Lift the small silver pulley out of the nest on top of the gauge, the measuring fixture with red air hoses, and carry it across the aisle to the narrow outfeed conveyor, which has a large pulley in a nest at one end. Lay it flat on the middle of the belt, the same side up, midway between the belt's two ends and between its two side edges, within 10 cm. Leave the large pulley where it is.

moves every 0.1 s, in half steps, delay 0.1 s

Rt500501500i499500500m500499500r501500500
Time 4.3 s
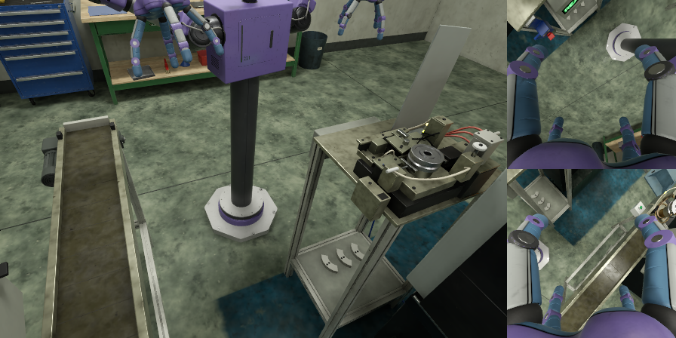C542 R455578437529589466411512456195t500390679i609500679m500609679r391500679 L617594581500600500416500446195t500610679i610500679m500390679r390500679

R508502497501498496500t500512500i488500500m500488500r512500500
R520506493504498487500
R538512485507496477500t500510500i489500500m500489500r511500500
R556516478511492467500t500506499i490500499m500490499r510500499
R574522472516490458500t500505500i489500500m500489500r511500500
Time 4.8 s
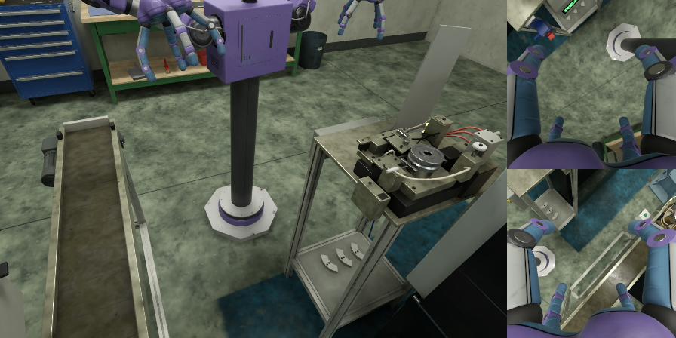C542 R463580434543585471415528454171t500404679i595500679m500595679r405500679 L617594581500600500416500446195t500610679i610500679m500390679r390500679

R588528469519492452500t500505500i489500500m500489500r511500500
R592534467519494452500t500507500i495500500m500495500r505500500
R592536470518496454500t500508500i497500500m500497500r503500500
R588536475518500460500t500500501i495500500m500495500r505500500
R582536478517504467500t500507501i481500500m500481500r519500500
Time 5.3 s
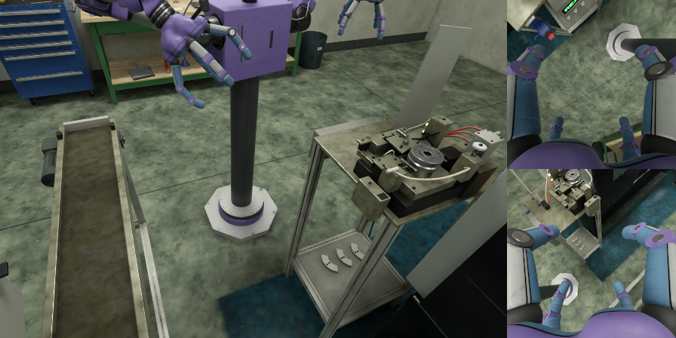C542 R488588427575565488436565459152t500413679i584500679m500584679r416500679 L617594581500600500416500446195t500610679i610500679m500390679r390500679

R577536481516506471500t500501500i499500500m500499500r501500500
R574538484514508475500t500512499i490500500m500490500r510500500
R567538485515510478500t500500499i510500500m500510500r490500500
R566536490515512478500
R562534491515514478500
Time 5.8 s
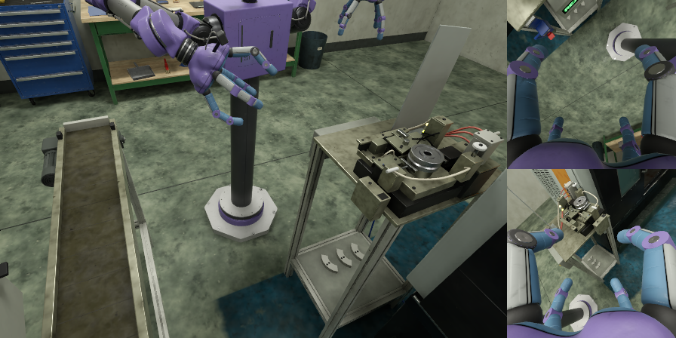C542 R507597423586549490450583475143t500418679i580500680m500580680r420500680 L617594581500600500416500446195t500610679i610500679m500390679r390500679

R556534492515514478500
R549532496515516478500
R543530501514518475500
R534528504514520475500
R527526506516522474500
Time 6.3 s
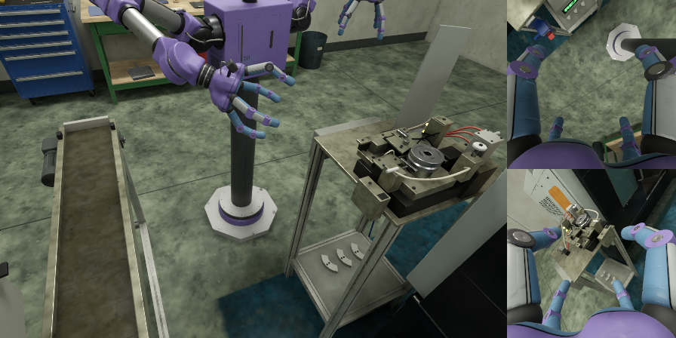C542 R520605422593533482466594494148t500416679i584500679m500584679r416500679 L617594581500600500416500446195t500610679i610500679m500390679r390500679

R520524510516522474500
R512520514517524475500
R506514517519524476500
R502510518517524478500
R501510517517522481500
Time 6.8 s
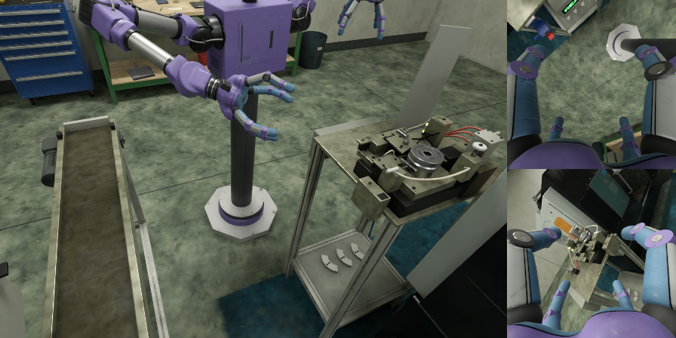C542 R523609425593516466488598515148t500416679i584500679m500584679r416500679 L617594581500600500416500446195t500610679i610500679m500390679r390500679

R502508515520520481500
R505506515520518481500
R506500511516518482500
R508498510515516487500
R509498508515514489500
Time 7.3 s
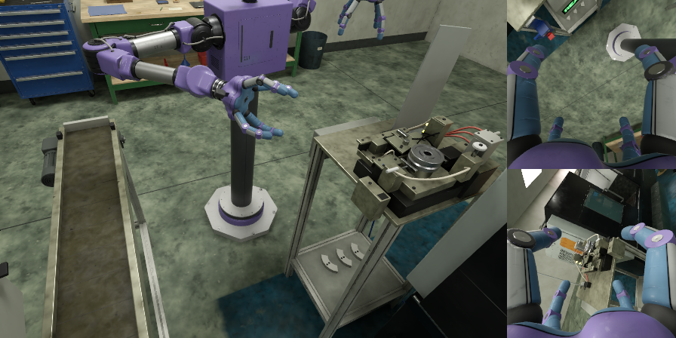C542 R523609428588508453508595531148t500416679i584500679m500584679r416500679 L617594581500600500416500446195t500610679i610500679m500390679r390500679

R512498505514514491500
R513496504514514491500
R516496504515512492500
R517494505515510495500
R520494502515508498500
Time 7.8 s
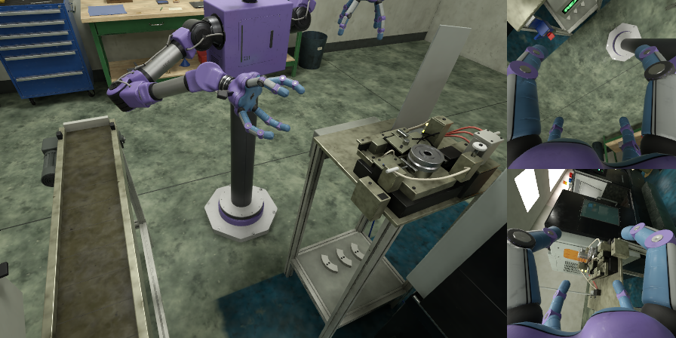C542 R527608429583510445518589543148t500416679i584500679m500584679r416500679 L617594581500600500416500446195t500610679i610500679m500390679r390500679

R525492499515506498500
R530490497517504499500
R534490496516504501500
R537488495517502502500
R544488494517502505500
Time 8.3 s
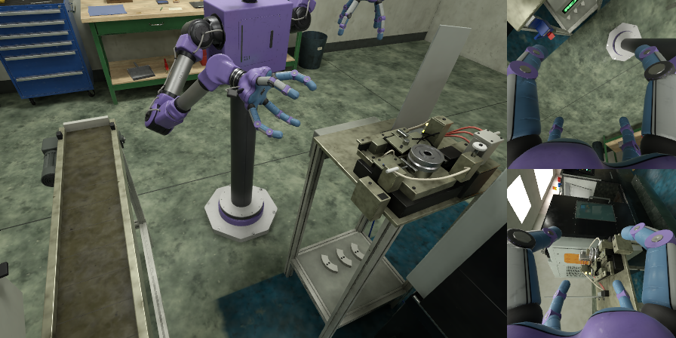C542 R535606428581518444520581555148t500416679i584500679m500584679r416500679 L617594581500600500416500446195t500610679i610500679m500390679r390500679

R549486493517500505500
R559484492517498505500
R565482488517498508500
R574480487517498510500
R586478486517498510500
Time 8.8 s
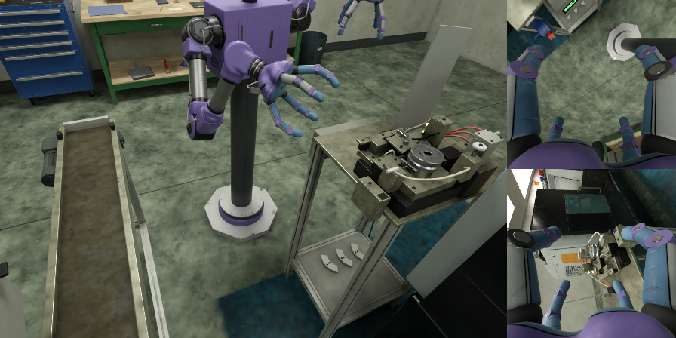C542 R551602425581531450514572568148t500416679i584500679m500584679r416500679 L617594581500600500416500446195t500610679i610500679m500390679r390500679

R593478484519498512500
R607480481519500512500
R621484480517500510500
R628490481515500511500
R625498479512500514500
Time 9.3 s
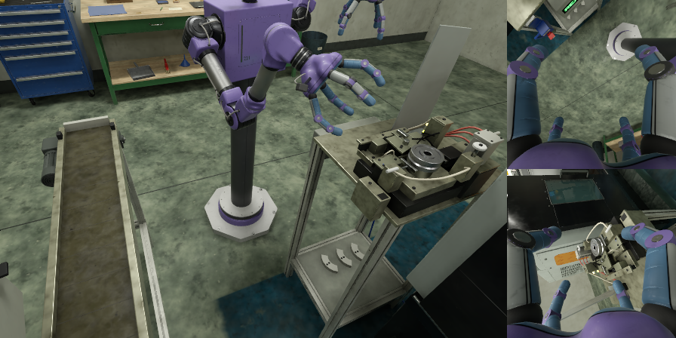C542 R581598421578547459505561579148t500416679i584500679m500584679r416500679 L617594581500600500416500446195t500610679i610500679m500390679r390500679

R624510480508502512500
R622520479503502511500
R611528479502502510500
R594532483500504508500
R569532487500504506500
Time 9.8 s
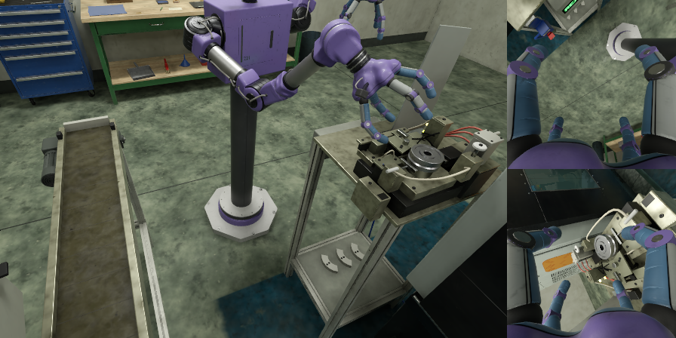C542 R611604417572558462498557582148t500416679i584500679m500584679r416500679 L617594581500600500416500446195t500610679i610500679m500390679r390500679

R545524489497502503500
R519514491497502500500
R504506493
hold
hold
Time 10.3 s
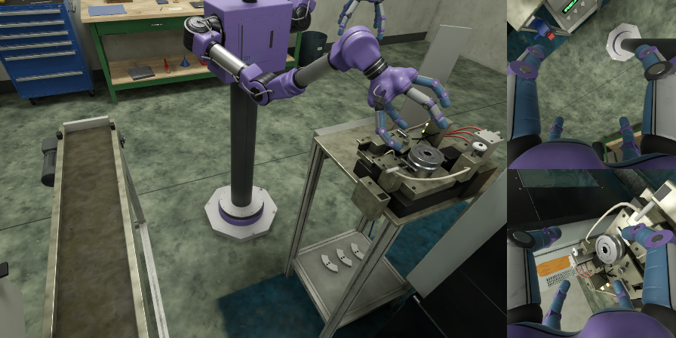C542 R618607416571559461498557582148t500416679i584500679m500584679r416500679 L617594581500600500416500446195t500610679i610500679m500390679r390500679

hold
hold
hold
R500500497
hold
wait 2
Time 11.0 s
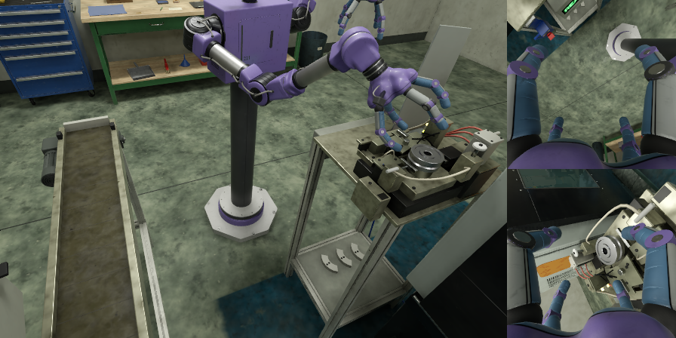C542 R617607415571559460498557582148t500416679i584500679m500584679r416500679 L617594581500600500416500446195t500610679i610500679m500390679r390500679

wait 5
R501500501
hold
hold
hold
R517504494500502500500
R533510487500506500500
R543518485500508500500
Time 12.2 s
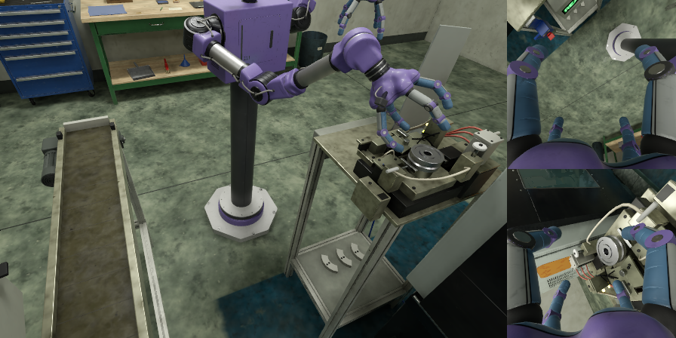C542 R621608414570559459500557582148t500416679i584500679m500584679r416500679 L617594581500600500416500446195t500610679i610500679m500390679r390500679

R540526485500508500500
R531530487500508500500
R519532491
R511526494
R507520495
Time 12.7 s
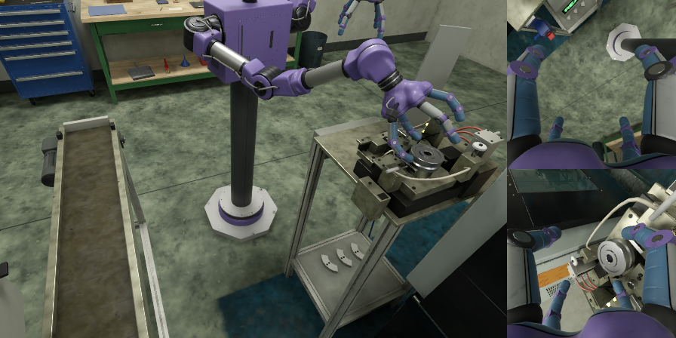C542 R628615411568559456503557582148t500416679i584500679m500584679r416500679 L617594581500600500416500446195t500610679i610500679m500390679r390500679

R503510494
R501502490
R501500484
R501500484
R501500484m500499500
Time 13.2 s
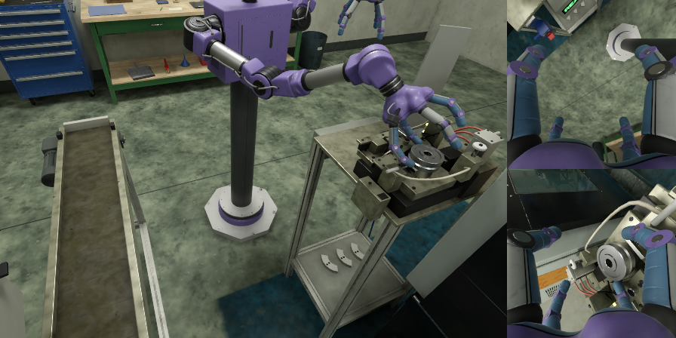C542 R629616408568559456503557582150t500416679i584500679m499586679r416500679 L617594581500600500416500446195t500610679i610500679m500390679r390500679

R501500484m501498500
R499500486m501497500
R504502490m501497500
R524500495m501496500
R544500497
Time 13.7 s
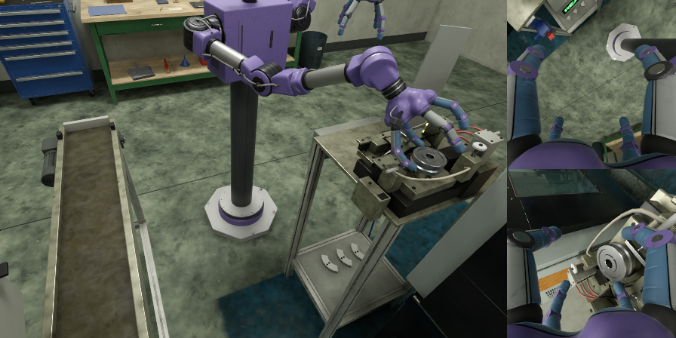C542 R631616405568559457503556582150t500416679i584500679m500586679r416500679 L617594581500600500416500446195t500610679i610500679m500390679r390500679

R547498499m501496500
R535500500
R520498499499502499500m500500501
Rm500502500
hold
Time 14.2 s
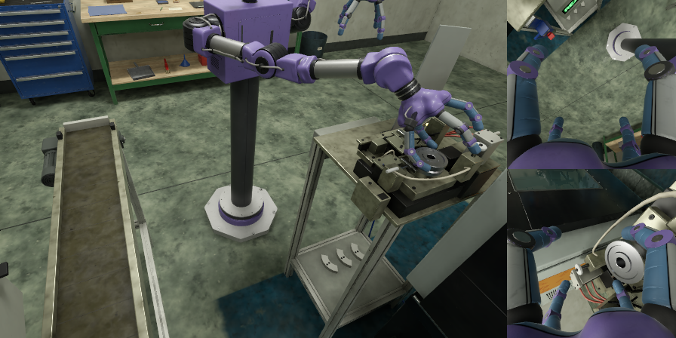C542 R639616405568559456504557582148t500416679i584500679m500583679r416500679 L617594581500600500416500446195t500610679i610500679m500390679r390500679

hold
hold
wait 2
R501506499499496499500
R501510499496494496500
R501514499497496494500
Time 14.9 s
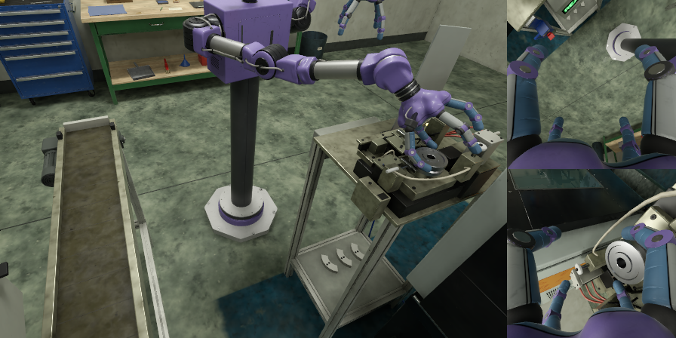C542 R639617405569557456503558581149t500416679i584500679m500584679r416500679 L617594581500600500416500446195t500610679i610500679m500390679r390500679

R501514499498496496500t500506500i495500500m500494500r505500500
R500510500t500512500i489500500m500488500r511500500
R496508502500500500500t500512500m500488500
R497508503i489500500m500488500r511500500
R497504500t500504500i501500500m500502500r511500500
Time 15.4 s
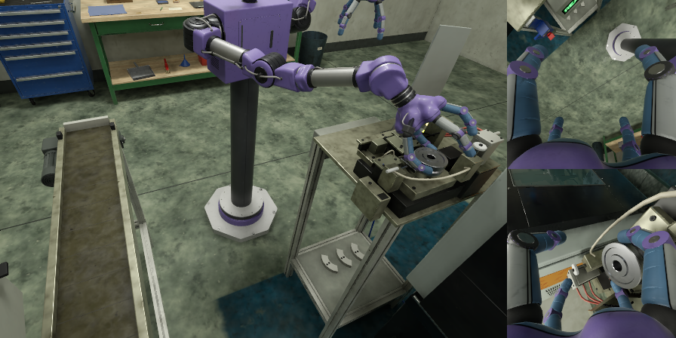C542 R639620405571556457503559581127t500428679i575499679m499574679r427500679 L617594581500600500416500446195t500610679i610500679m500390679r390500679

R497504500t500503500r512500500
R497504500t500511500r510500500
R499504501t500511500r505500500
R499504501t500501500i496500500m501495500r503500499
Rt500504499i485500499m501484500r512500498
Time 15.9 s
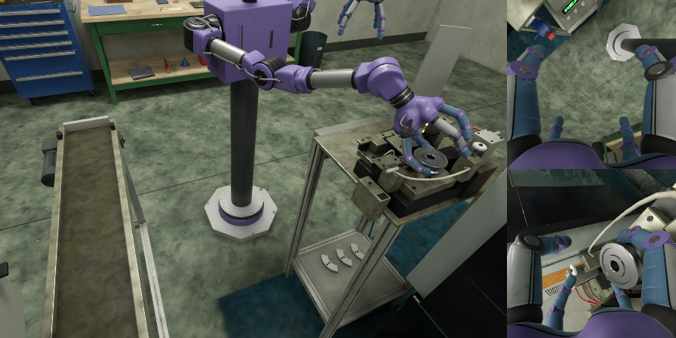C542 R638621405571556457503559581119t500438679i576500679m500577679r439500679 L617594581500600500416500446195t500610679i610500679m500390679r390500679

R499502501t500510497i475500497m500475497r521500495
R497502500t500516497i472501496m501471496r524500494
R499500501
R499498501t500504500i479505497m505479497r506500499
R497498503t500489502i492505500m505492500r478500505
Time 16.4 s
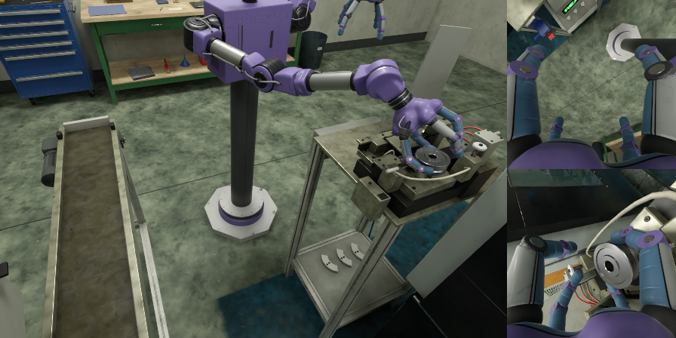C542 R638622406571556457503559581095t500452676i566492679m493566678r463500673 L617594581500600500416500446195t500610679i610500679m500390679r390500679

R496498502t500489503i492506500m506491501
Rt500491502i490507500m506489500
R499498501i488508499m507486499
R499500501i486509498m508484498
Ri484510498m509483498
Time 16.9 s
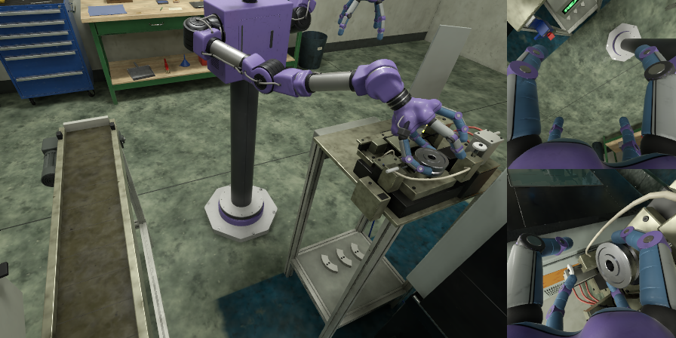C542 R637622406571556457503559581108t500441679i567494680m494568680r440500678 L617594581500600500416500446195t500610679i610500679m500390679r390500679

Ri483510497m510481497
R499496501i481511497m510480497
R499492501i480512497m511478496
R499484501i479513496m512477496
R496474502i477514496m513475495
R494466503i476514495m513474495
R494462503i474515495m514472494
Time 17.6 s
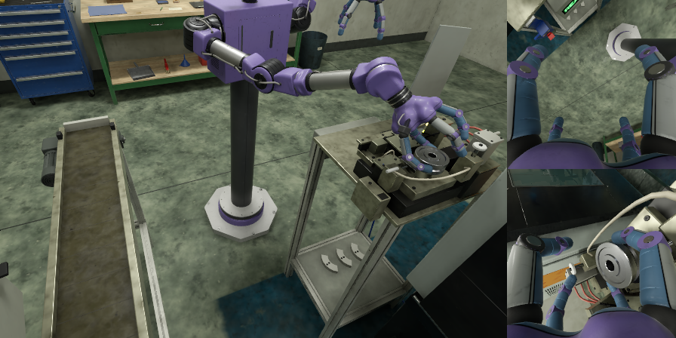C542 R637619406571556457503559581108t500441679i567495679m494568680r440500678 L617594581500600500416500446195t500610679i610500679m500390679r390500679

R497466503i473516494m515471493
R496478502i472516494m516470493
R497490500i470517493m516468492
Ri469518493m517467492
R499496501i468519492m518466491
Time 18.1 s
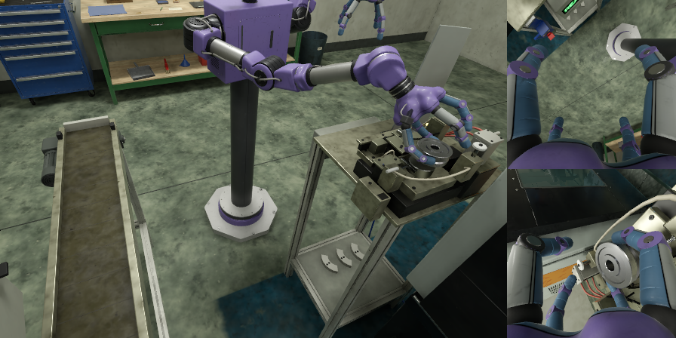C542 R636614406571556457503559581107t500440679i567495679m494567679r440500678 L617594581500600500416500446195t500610679i610500679m500390679r390500679

Ri466519491m518465490
Ri465520491m519464490
Ri464521490m520463489
R497490503i463521489m520462489
R495474506i461522488m521460488
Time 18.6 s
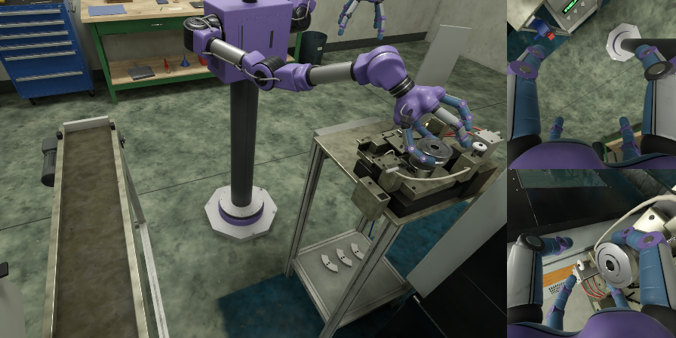C542 R636614407571556457503559581107t500440679i567495679m494567679r440500678 L617594581500600500416500446195t500610679i610500679m500390679r390500679

R479460502500502503500i460523488m522459488
R456450495500510503500i459523487m522458487
R431452483502516504500i458524486m523457486
R412460474502522507500i457524485m524456485
R401472469502524507500i456525485m524455485
